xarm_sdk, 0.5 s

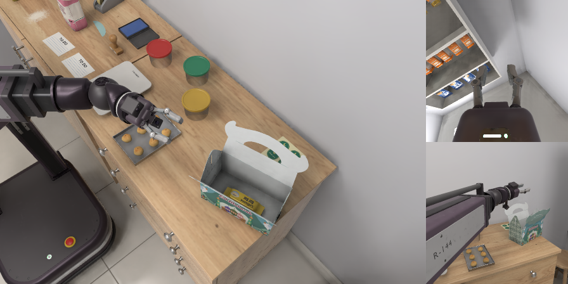R 572 447 1192, 96 25 12, -28 89 37, 35. Camera 909 264 1744, -40 35 -85, 65 76 1
arm.set_servo_cartesian([572.0, 446.6, 1191.7, 72.2, 67.0, 88.0])
arm.set_gripper_position(431)

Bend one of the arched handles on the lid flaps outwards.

arm.set_servo_cartesian([572.3, 446.2, 1136.5, 70.4, 66.8, 86.4])
